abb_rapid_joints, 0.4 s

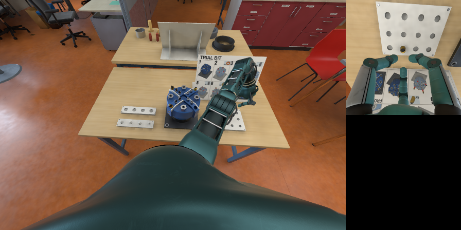R joints 39 65 38 -40 -98 -101, 493 -430 118, 0 0 -100, 59 81 0, 30, tips 0 -23 152, 20 11 153, -20 12 152. Torso joints 560. Camera 98 -7 680, 52 -5 -85, -9 -100 0
MoveAbsJ [39.4,65.4,37.6,-40.3,-97.9,-101.0], vmax, fine, tool0;
g_MoveTo 29.7;
Set_thumb [0.0,-23.1,152.3];
Set_index [19.9,11.5,152.6];
Set_middle [-20.2,11.7,152.4];
Set_torso [559.7];

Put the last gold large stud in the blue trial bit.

MoveAbsJ [39.4,65.8,37.9,-40.4,-98.5,-101.5], vmax, fine, tool0;
g_MoveTo 29.3;
Set_thumb [0.0,-23.4,152.3];
Set_index [19.7,11.2,152.6];
Set_middle [-20.2,11.9,152.3];
Set_torso [511.6];
